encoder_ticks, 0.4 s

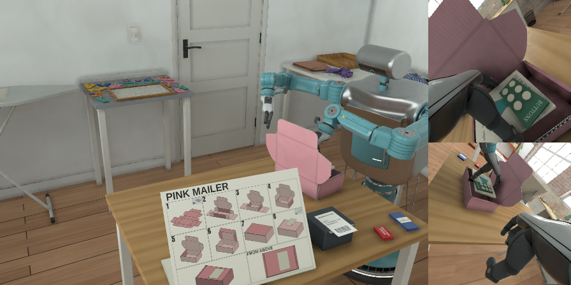R joints 101 82 -70 114 103 -67 -13, 499 -328 140, 0 0 -100, 70 71 0, 38, tips 16 10 114, 15 82 114, 6 44 74. L joints 104 12 -83 102 51 -96 86, 561 -14 93, 2 0 -100, -100 -1 -2, 96, tips 15 18 121, 22 -107 123, 4 -108 125. Torso joints 148. Base. Camera 1690 902 801, -53 -74 -41, -82 58 1
3194,2977,1256,3345,3223,1282,1896,38,16,10,114,15,82,114,6,44,74,3230,2187,1104,3210,2624,959,3027,96,15,18,121,22,-107,123,4,-108,125,148,0,0,2048

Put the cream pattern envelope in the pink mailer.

3195,2978,1258,3345,3224,1280,1897,38,15,10,114,15,82,114,6,44,74,3202,2192,1061,3212,2589,995,3051,96,15,4,125,21,-98,126,4,-102,125,147,0,0,2048
